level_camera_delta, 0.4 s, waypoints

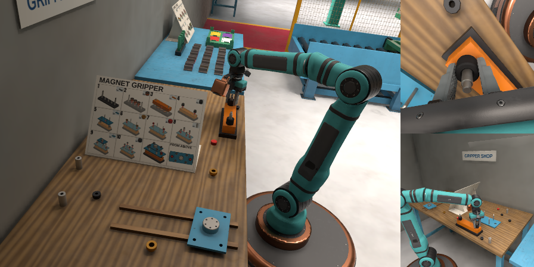R 227 670 1439, 0 100 0, 81 0 -59, 32. Base. Camera 745, 6 52 85, 99 -11 0

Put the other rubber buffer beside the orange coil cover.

R500500500500500501547 B500500500
